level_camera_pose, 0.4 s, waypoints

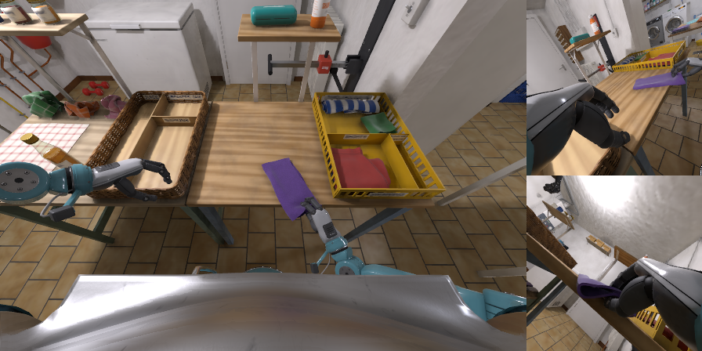R 145 571 239, -33 54 78, -21 -84 50, 5, tips 16 38 123, 21 56 125, 4 58 125. L -282 419 228, 40 92 -2, -51 20 -84, 41, tips 15 -19 125, 21 -75 125, 4 -75 125. Base. Head 0 57. Camera 582, 0 84 54, 100 0 0
R536643310467554578479416550005t500500500i500500500m500500500 L429605307540592498449520416041t500500500i500500500m500500500 B500500500 E500500

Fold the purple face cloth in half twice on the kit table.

R536642310468558575478418553000t501508497i499491497m500496498
